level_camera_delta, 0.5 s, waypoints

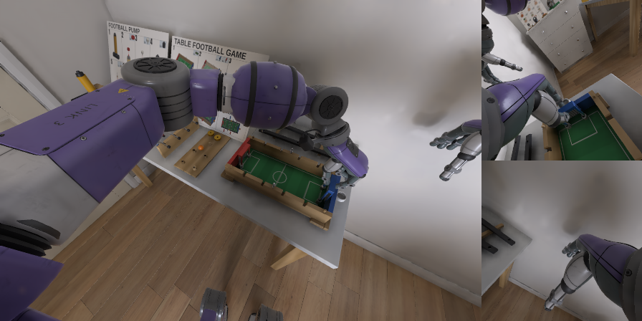R 491 303 248, 0 100 0, 50 0 86, 96, tips 15 -12 123, 21 106 124, 4 106 125, -13 107 122. L 244 370 217, 1 100 0, -88 1 48, 3, tips 16 -34 124, 16 -59 125, 7 -45 63, -10 -43 56. Base. Head 14 52. Camera 1237, 0 78 62, 100 0 0

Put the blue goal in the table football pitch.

R500501500500500500500t500500500i500500500m500500500r500500500 L501509501500503502497t501490496i502509497m500500500r500501500 B500500500 E498498
